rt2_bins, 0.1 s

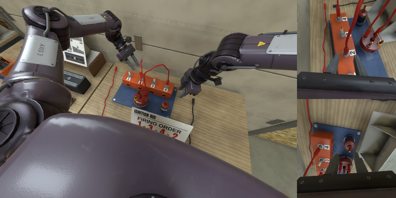R 448 -18 1059, -3 25 -97, -95 -30 -4, 37. L 562 302 1019, -13 -63 -76, -98 21 -1, 37. Base. Camera 117 27 1517, 44 18 -88, 38 -93 0

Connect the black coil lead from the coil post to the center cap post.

0 133 122 124 121 123 138 170 128 129 131 128 128 129 170 128 128 128
